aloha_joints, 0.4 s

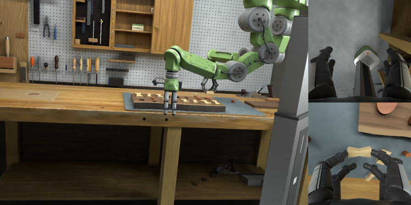R joints 13 13 60 17 35 -109 -34, 583 -318 959, 0 -1 -100, 57 82 -1, 51, tips 18 -34 147, 18 33 147, -18 16 143, -18 -16 143. L joints 51 -29 72 63 51 -136 131, 311 479 983, -1 0 -100, 65 -76 0, 126, tips 18 74 147, 18 -74 147, -18 -74 147, -18 74 147. Torso joints 841. Base. Camera -543 1576 1315, 64 -74 -22, -74 -67 8
[0.887, -0.503, 1.260, 1.103, 0.885, -2.369, 2.284, 1.00, 0.018, 0.074, 0.147, 0.018, -0.074, 0.147, -0.018, -0.074, 0.147, -0.018, 0.074, 0.147, 0.233, 0.225, 1.044, 0.302, 0.603, -1.901, -0.589, 0.40, 0.018, -0.034, 0.147, 0.018, 0.033, 0.147, -0.018, 0.016, 0.143, -0.018, -0.016, 0.143, 0.841, 0.000, 0.000, 0.000]

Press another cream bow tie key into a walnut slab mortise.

[0.889, -0.504, 1.260, 1.103, 0.887, -2.369, 2.282, 1.00, 0.018, 0.074, 0.147, 0.018, -0.074, 0.147, -0.018, -0.074, 0.147, -0.018, 0.074, 0.147, 0.212, 0.119, 1.181, 0.296, 0.620, -1.937, -0.355, 0.29, 0.018, -0.029, 0.146, 0.018, 0.025, 0.146, -0.018, 0.025, 0.146, -0.018, -0.025, 0.146, 0.841, 0.000, 0.000, 0.000]
